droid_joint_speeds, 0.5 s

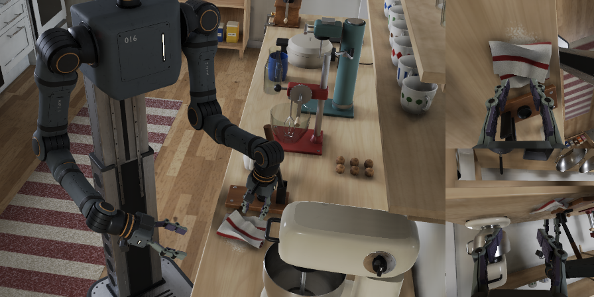R joints -13 11 100 70 -62 -67, 447 -93 1005, 41 78 -48, -82 54 18, 70. L joints 9 -6 93 -4 -111 119, 431 174 977, -16 -4 -99, -86 -48 16, 42. Torso joints 934. Camera 1395 -634 2078, -67 48 -57, 57 82 1

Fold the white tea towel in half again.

[0.01, 0.00, -0.01, 0.00, 0.00, 0.00, 0.34, -0.22, -0.02, 0.16, 0.07, 0.29, 0.05, 0.61, 0.000]
